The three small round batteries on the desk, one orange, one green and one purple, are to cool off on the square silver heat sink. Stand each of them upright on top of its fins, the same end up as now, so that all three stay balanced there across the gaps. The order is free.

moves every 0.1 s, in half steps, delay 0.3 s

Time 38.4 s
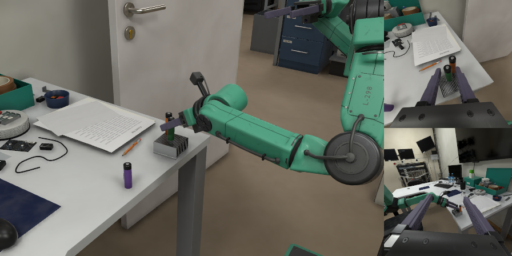C527 R558549513420507441443521579080e653589517 L489617479443557560573500569036e573584390

L508476438501488498500
L485490422499484498500
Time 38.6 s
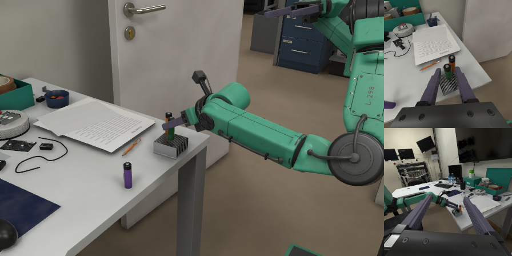C527 R558549513420507441443521579080e653589517 L491615476443557560573500569036e576583387

L466500415498480499500
L457508410498478499500
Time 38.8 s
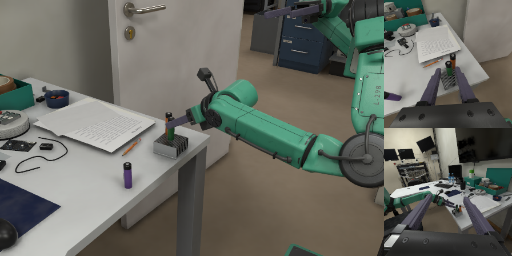C527 R558549513420507441443521579080e653589517 L493611471441557558570500571036e580581384

L451510409498478499500
L451510411500480500500
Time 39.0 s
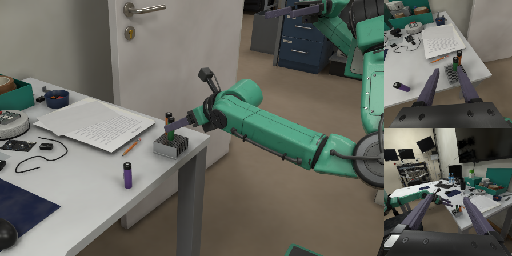C527 R558549513420507441443521579080e653589517 L491611462438558553565500576044e582579381

L456510414500480500500
L460508422498482499500
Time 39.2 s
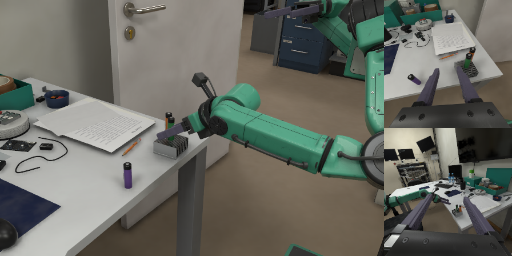C527 R558549513420507441443521579080e653589517 L486612453435558548559500581044e582577380

L469506442498486499500
L480504464500490500500
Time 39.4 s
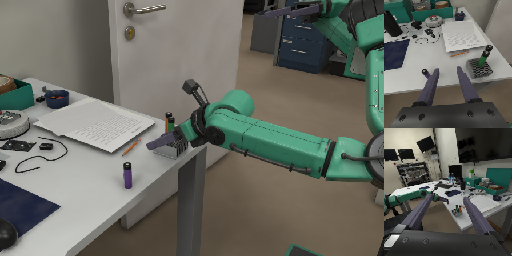C527 R558549513420507441443521579080e653589517 L480613443431558543553500585044e582576378

L492500481500494500500
L498498493
